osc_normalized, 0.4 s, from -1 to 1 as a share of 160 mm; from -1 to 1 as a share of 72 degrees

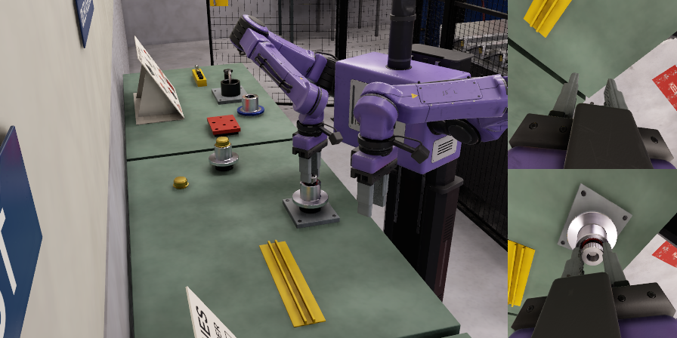R 344 -31 117, -1 0 -100, -97 -25 1, 32. L 469 289 212, 0 0 -100, -98 -18 0, 42. Base. Camera 1215 911 766, -53 -73 -44, -80 60 -4

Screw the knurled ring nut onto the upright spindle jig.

[0.002, -0.003, -0.001, 0.000, 0.000, -0.538, 0.53, 0.000, 0.000, 0.000, 0.000, 0.000, 0.000, 0.11, 0.000, 0.000, 0.000]
